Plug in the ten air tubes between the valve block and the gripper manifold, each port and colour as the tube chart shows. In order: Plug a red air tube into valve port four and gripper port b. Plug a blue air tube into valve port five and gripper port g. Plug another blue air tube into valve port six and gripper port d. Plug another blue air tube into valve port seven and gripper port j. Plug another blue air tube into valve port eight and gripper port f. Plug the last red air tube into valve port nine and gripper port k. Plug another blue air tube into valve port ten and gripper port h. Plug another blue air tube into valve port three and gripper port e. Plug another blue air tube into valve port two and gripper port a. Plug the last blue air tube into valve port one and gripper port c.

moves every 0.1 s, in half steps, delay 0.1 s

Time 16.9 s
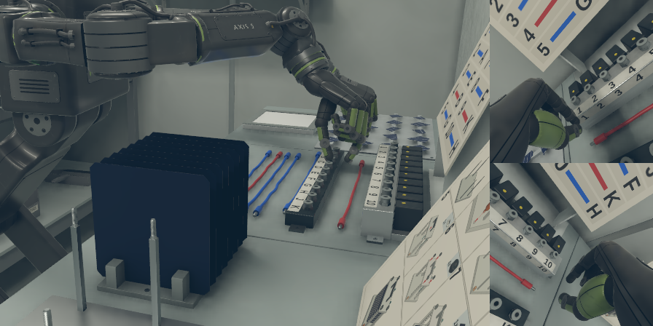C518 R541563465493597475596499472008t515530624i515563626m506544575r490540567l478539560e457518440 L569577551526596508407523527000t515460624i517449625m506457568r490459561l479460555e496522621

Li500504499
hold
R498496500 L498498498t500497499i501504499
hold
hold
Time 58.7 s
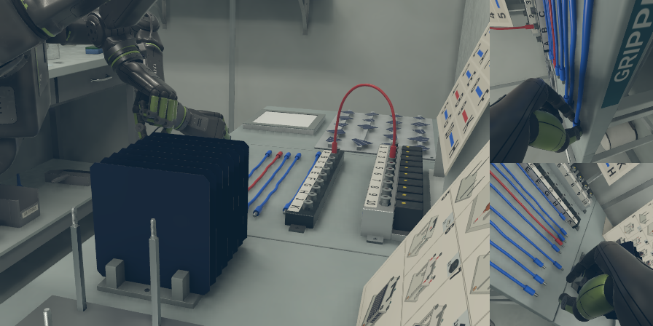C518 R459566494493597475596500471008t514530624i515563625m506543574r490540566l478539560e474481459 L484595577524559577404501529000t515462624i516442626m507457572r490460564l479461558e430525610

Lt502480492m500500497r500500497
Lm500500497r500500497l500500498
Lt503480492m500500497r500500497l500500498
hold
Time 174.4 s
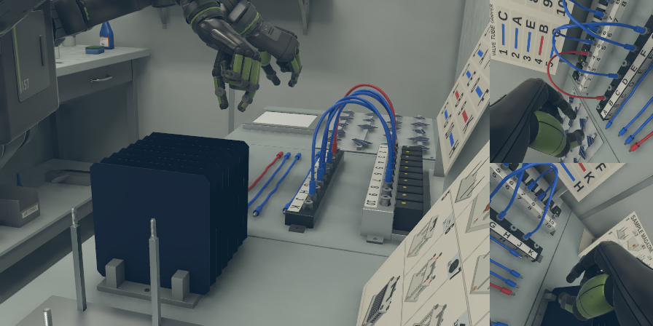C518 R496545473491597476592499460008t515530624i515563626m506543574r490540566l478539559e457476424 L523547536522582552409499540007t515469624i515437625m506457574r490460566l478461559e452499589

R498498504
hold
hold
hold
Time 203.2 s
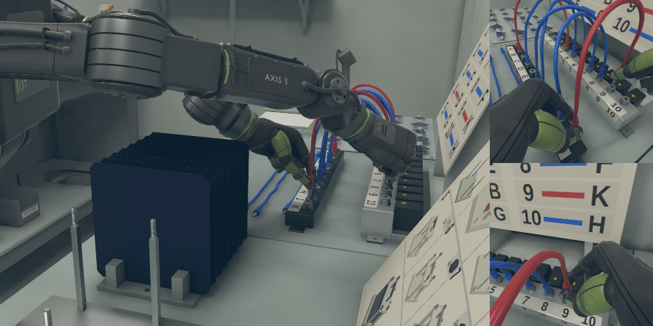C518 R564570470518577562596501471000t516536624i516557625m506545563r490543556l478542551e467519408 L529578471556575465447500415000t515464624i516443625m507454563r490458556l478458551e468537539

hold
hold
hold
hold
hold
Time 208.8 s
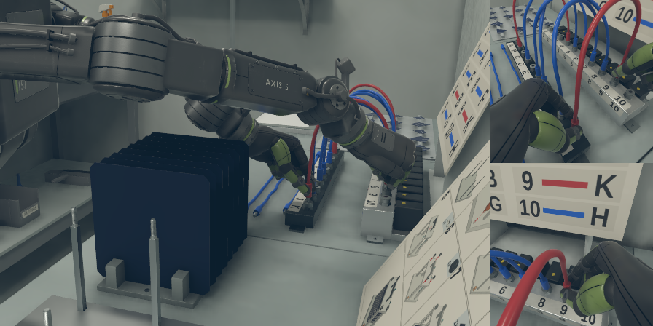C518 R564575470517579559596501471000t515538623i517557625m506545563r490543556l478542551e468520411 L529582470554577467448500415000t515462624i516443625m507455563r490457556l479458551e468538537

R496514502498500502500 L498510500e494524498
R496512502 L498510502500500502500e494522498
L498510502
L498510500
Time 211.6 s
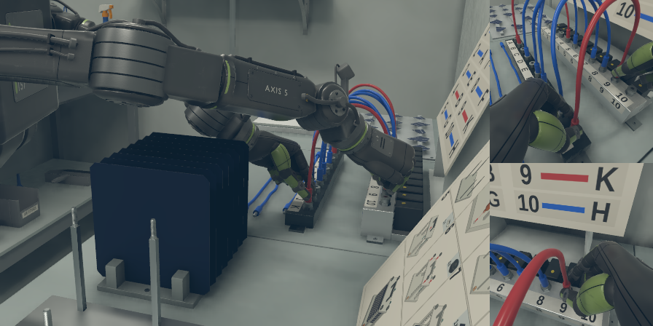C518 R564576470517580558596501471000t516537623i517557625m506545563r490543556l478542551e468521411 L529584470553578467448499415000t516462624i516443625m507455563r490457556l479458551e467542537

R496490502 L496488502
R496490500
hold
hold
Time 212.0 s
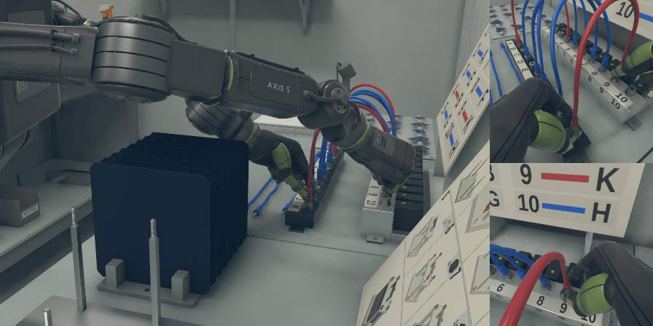C518 R564576470516580558596502471000t515537623i517557625m506545563r490543556l478542551e468520411 L529583470553578467448499415000t514462623i516443625m507455563r490457556l479458551e467542537

Rt503517493i503482492 L496492502t503482493i503519492
R496494500t501500500i500499500 L496494502t501500500i500501500
R494494498t500498500i499502500 L494496504t501502500i500498500
R494494494t500496500i499504500 L490496506t501504500i500496500
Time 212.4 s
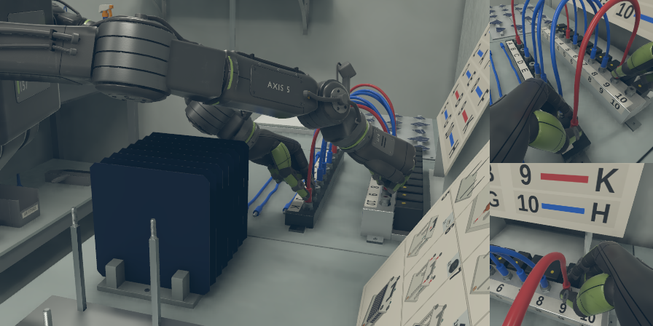C518 R564576470516580558596501471001t515535624i517559626m506545563r490543556l478542551e468520411 L529583470553578467448499415001t514464624i516441626m507455563r490457556l479458551e467542538

R489490481498500500500t500495500i499504499m500500502r500499502l500499501 L477490515504502502500t501505500i500496499m500500502r500501502l500501501
R484482467496500502500i499504499m500499505r500497503l501497503 L465480524510506504500t500505500i499496499m500503504r500502504l501502505e505486526
R482462455488500503500m500499504r500499505l501498505 L457460530520514509500i499498500m499501507r500501503l500501504e510466532
R476444453482498505500i499501500m500499506r500499503 L452444538533520514500t500501500m499500504r500501506l501503504e512450533
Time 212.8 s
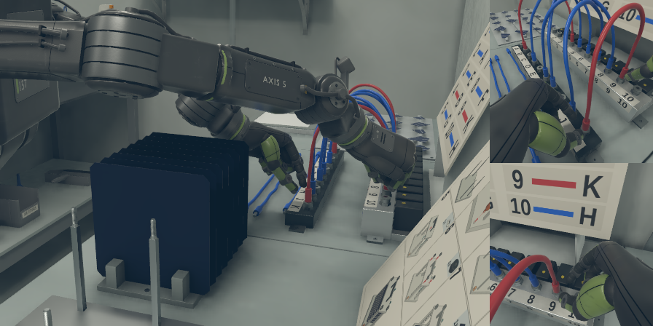C518 R561570461516583553596501471008t515531624i516563625m506544567r490541560l479539555e466516405 L521577476547584472441506419008t515470624i515436625m506457568r490459560l479460555e468538543

R458436464478498507500m500500505r500500502l500500502 L457444556541524516500m500500503l500502503e510444540
R439442479476500507500m500500505r500500502l500500502 L467454572543526518500i500501500m500500502r500501505e505448554
R424448494474500507500m500500502r500500502 L476466585545528520500m500500502r500500502l500500502e499452566
R410456504474498507500m500500502r500500502l500500502 L481476595545528520500m500500502r500500502e495450566
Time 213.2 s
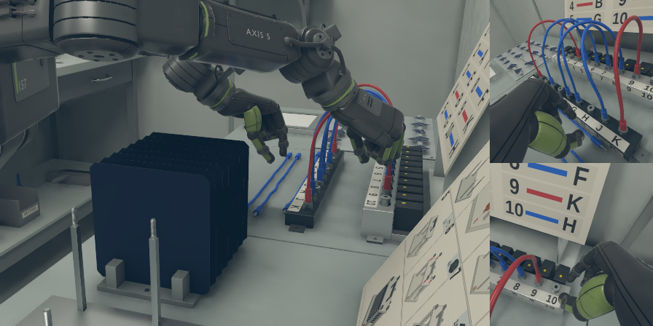C518 R547558456511592538596500471008t515530624i515563625m506543573r490541563l478539557e460503397 L514569493532595493425521438008t515470624i515436626m506457571r490460565l479462559e469527554

R404464511474498509500r500500502l500500502e475444487 L483478597545528520500m500500502r500500501
R405472515474500509500r500500502e482446499 L483478595545528518500m500500502
R407484527474500507500r500500502l501500502e489452511 L483478595545528518500m500500502
R406506535472498509500e497466522 L483484597545528520500m500499502
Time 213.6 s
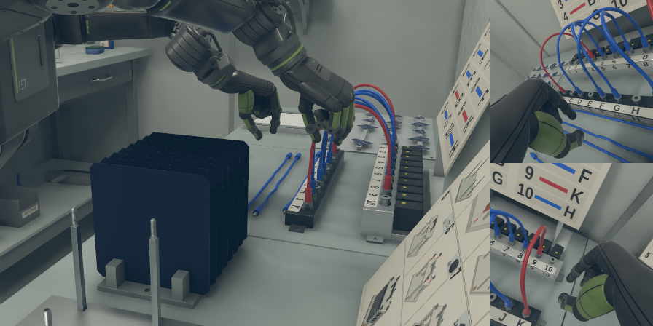C518 R529554458507597522596500471008t515530624i515563625m506543574r490541565l479539559e455491396 L510565512522596517412527460007t515470624i515437626m507457573r490460566l479462559e466516569

R406514541474498509500r500499501e504468534 L483484595545526518500
R406518543474500507500 L483488595545526518500
R406518543474500507500 L482502591545528518500
R404518543474498509500 L482520589545528518500
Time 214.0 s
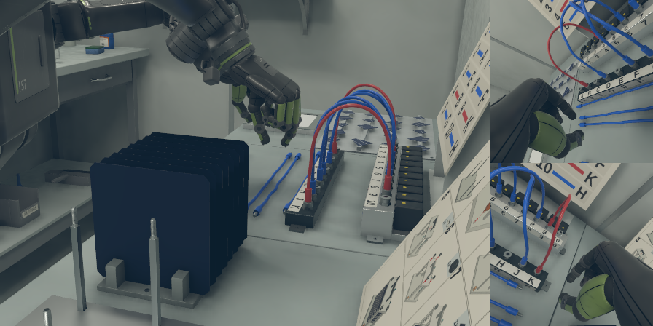C518 R507558467501600501596499472008t515530624i515563625m506543574r490540566l479539560e456485404 L506564536515586548403522492008t515470624i515437626m507456574r490460566l479462559e459509583

R406520543474498509500e514474571 L482536587545528518500
R406520541474500509500e514476583 L482546585545526518500
R408518541474500507500e514482585 L482548581543526518500
R414518538476500507500e512490586 L482546577541526516500
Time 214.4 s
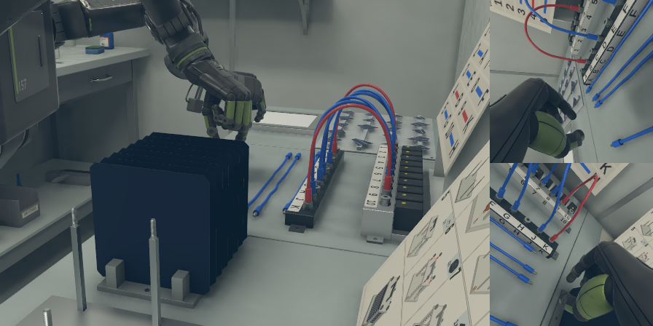C518 R487563475496598482596499472008t515530624i515563625m506543574r490540566l479539560e459480420 L503573556517568571402507517008t515470624i515437626m507456574r490460566l479462559e452510592

R433514527482500507500e507496568 L485534559531520513500
R455508516488500505500 L490522537520512509500
R478504505 L495508514
hold
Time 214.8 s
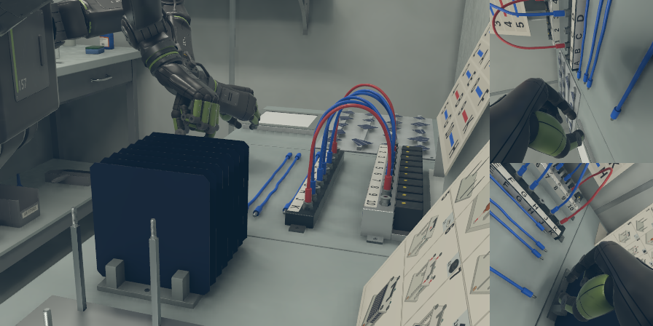C518 R479564478494597475596499472008t515530624i515563625m506543574r490540566l479539560e460479431 L501578563519560578403499525008t515470624i515437626m507456574r490460566l479462559e449511597

L500498498500500500500
hold
hold
hold
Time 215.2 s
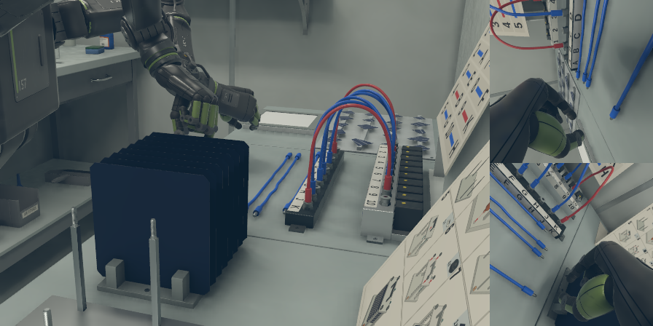C518 R479565478493597475596499472008t515530624i515563625m506543574r490540566l479539560e460479431 L501578563519560578403499525008t515470624i515437626m507456574r490460566l479462559e449511597

L498496496
L498496494
hold
hold
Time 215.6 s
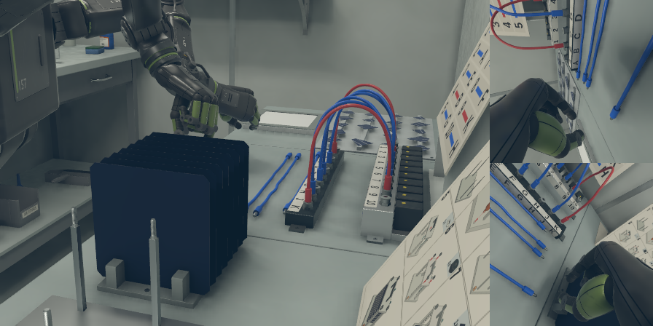C518 R479565478493597475596499472008t515530624i515563625m506543574r490540566l479539560e460479431 L501578563519560578403499525008t515470624i515437626m507456574r490460566l479462559e449511596

hold
L498522498502500498500
L498546496
L500562496502502498500
L500564496e510552494
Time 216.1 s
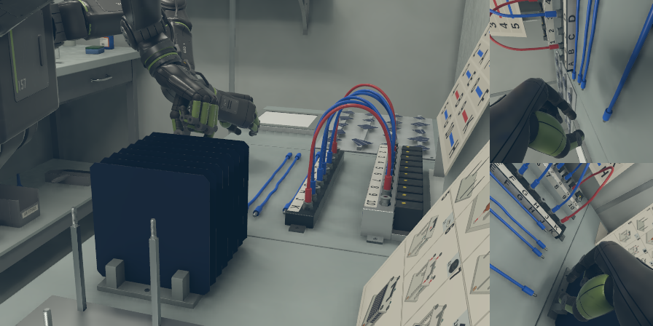C518 R479564478493597475596499472008t515530624i515563625m506543574r490540566l479539560e460479431 L501584563520559578403499525008t515470624i515437626m507456574r490460566l479462559e452516594

L498548498e504546494
L498530498
L498516498
R498500496 L498510498
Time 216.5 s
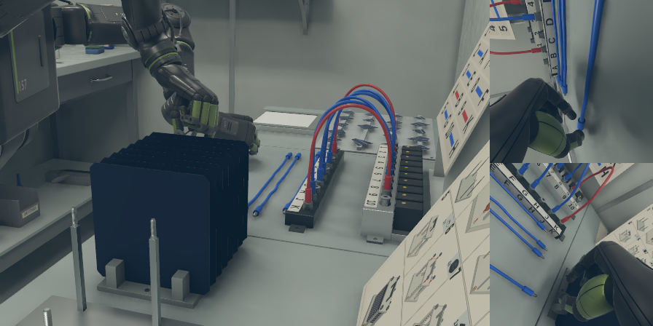C518 R479564478493597475596499472008t515530624i515563625m506543574r490540566l479539560e460479431 L501594562521559578403500526008t515470624i515437626m507456574r490460566l479462559e452523594

L498504498
Lt500500501
hold
hold
Lt501494500i501505500
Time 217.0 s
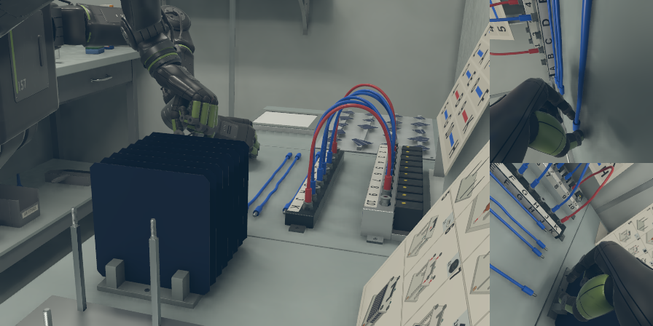C518 R479565478493597475596499472008t515530624i515563625m506543574r490540566l479539560e460479431 L501595562521559578403500526007t514469625i515437626m507456574r490460566l479462559e452523593

hold
Lt501494500i501506500
Lt500494500i501508500
Li501508499
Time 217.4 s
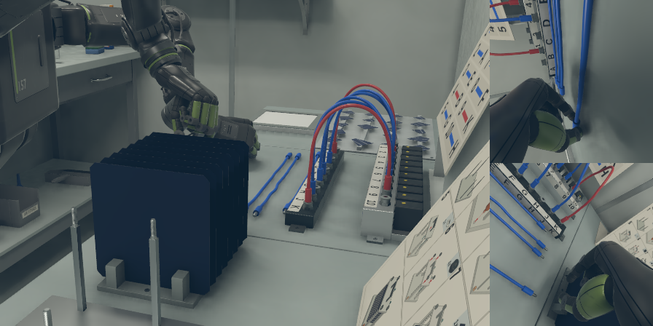C518 R479565478493597475596499472008t515530624i515563625m506543574r490540566l479539560e460480431 L502595562521558578403501526001t515464625i515440627m507456574r490460566l479462559e453523593

Lt500496498i501508497
Lt502487495i503516494m500500498r500500498l500499499
Lt503479491i504524490m500500497r500500497l501500497
Lt503477491i505526489m500500497r500500497l501499497
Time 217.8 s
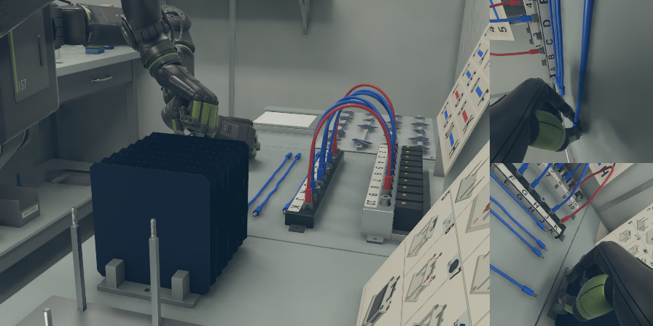C518 R479565478493597475596499472008t515530624i515563625m506543574r490540566l479539560e460479431 L502595562522558578403501526000t515462624i517441627m507456572r490460564l479461558e452523593

Lm500500497r500500497
Lt504479491m500500497r500500497l501499498
Lm500500497r500500497l500500498
Lm500500497r500500497l500500498
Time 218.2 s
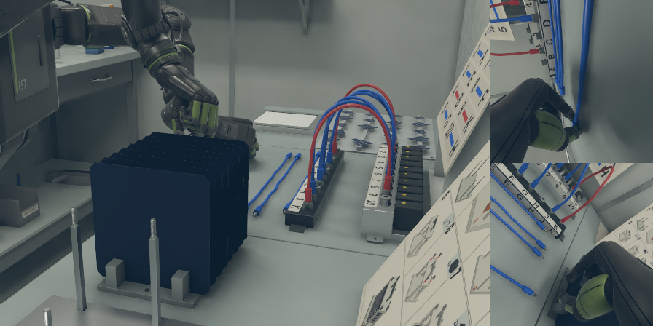C518 R479565478493597475596499472008t515530624i515563625m506543574r490540566l479539560e460479431 L502595562522558578403501526000t514461624i516442626m507456568r490460560l479460554e453523593

hold
Lm500500497r500499497l500499498
R500502504 L496496500
R500506508 L496486500t505479491m500500497l500499498
R503514516498498500500 L498462500496500502500t505482493i504522491r499499499
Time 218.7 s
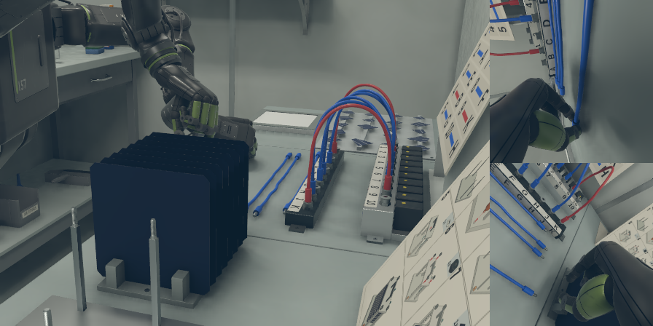C518 R479565479493597475596499472008t515530624i515563625m506543574r490540566l479539560e461480432 L501595562521559578403500526000t514461624i516442626m507456565r491459557l479459552e452523594

R505520524 L498436500490500502500t504488496i503515494m500499498r499499499l500499499
R505524528498498500500 L498412500484500505500t503490497i502513496e464446540
R505524528 L498398502480500507500t502490497r500499499e456440540
R505524526498498500500 L498390502476500507500t501488496i501514495e448444541
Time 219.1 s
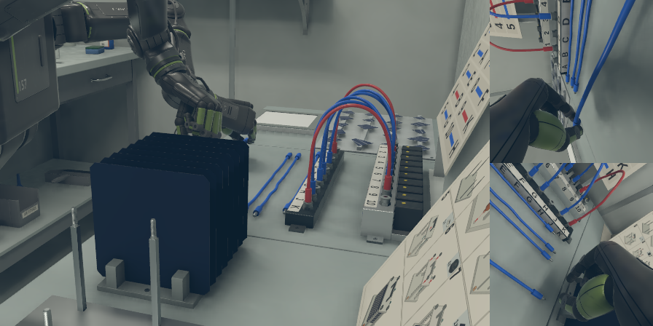C518 R481570484493596473596499473008t515530624i515563625m506543574r490540566l479539560e463484439 L501580563520566573404500526000t516463624i516442626m507455563r490458556l478458551e445513601

R505526526e513534525 L498390502476500507500t501489496i502512495r500499499e444452539
R505524526498498500500e517546517 L498392502476500507500t501486495i502514495e450460533
R505522524e519550513 L498400500478500507500t502484494i503516494e455468524
R505516518e514540509 L498422500484500505500t501488496i502512496e469476516
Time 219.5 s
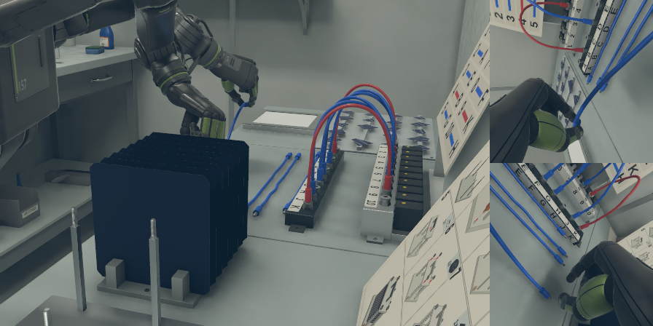C518 R482576490493596472597499475008t515530624i515563625m506543574r490540566l479539560e466493444 L501558563516579560404499526000t516463624i516442626m507455563r490457556l478458551e434504608

R503510512e508526508 L498450500490500502500
Re504514504 L498474500494500500500t501489497
R498500500500498500500 L498490498
hold
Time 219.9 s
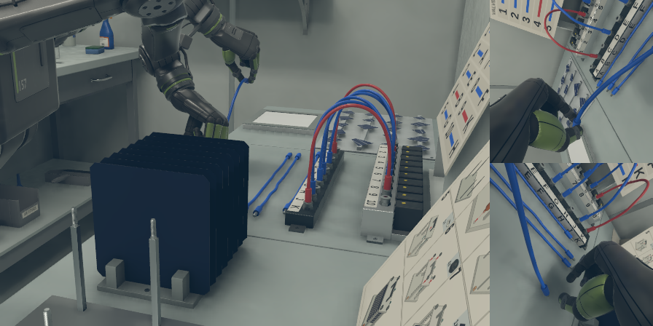C518 R483578493493596471597499475008t515530624i515563625m506543574r490540566l479539560e467497445 L501549563514583554404499527000t516463625i516442626m507455563r490457556l478458551e431502610

R498498498500500500500
hold
R498498498
hold
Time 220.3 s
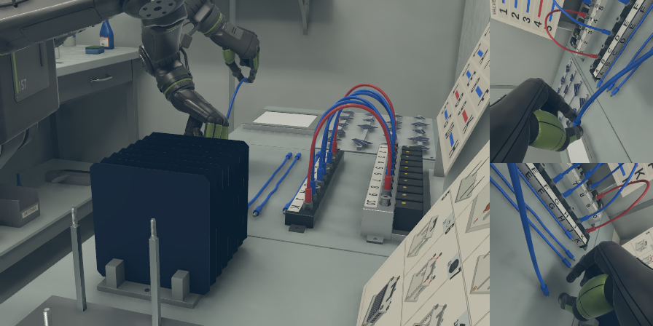C518 R483578493493596471597500475008t515530624i515563625m506543574r490540566l479539560e467497445 L501549563515583554404500527000t516463625i516442626m507455563r490457556l478458551e431502609

hold
L498498498
hold
hold
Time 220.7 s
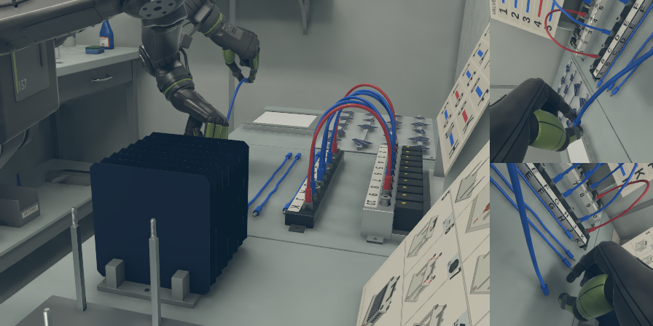C518 R483578493493596471597500475008t515530624i515563625m506543574r490540566l479539560e467497445 L501549563515583554404500527000t516463625i516442626m507455563r490457556l478458551e431502609

hold
hold
hold
hold
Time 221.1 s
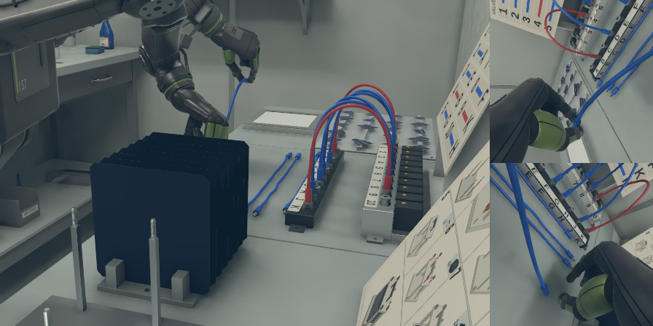C518 R483578493493596471597500475008t515530624i515563625m506543574r490540566l479539560e467497445 L501549563515583554404500527000t516463625i516442626m507455563r490457556l478458551e431502609

hold
hold
hold
hold
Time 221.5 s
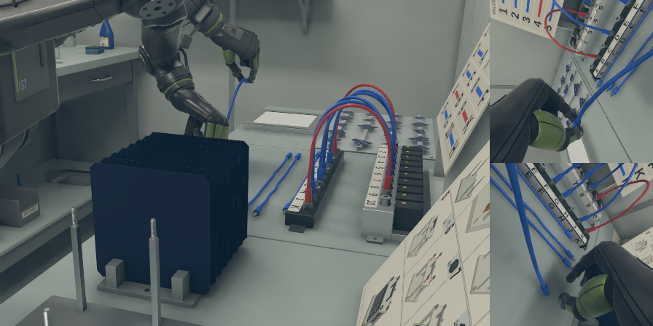C518 R483578493493596471597500475008t515530624i515563625m506543574r490540566l479539560e467497445 L501549563514583554404500527000t516463625i516442626m507455563r490457556l478458551e431502609

hold
hold
hold
hold
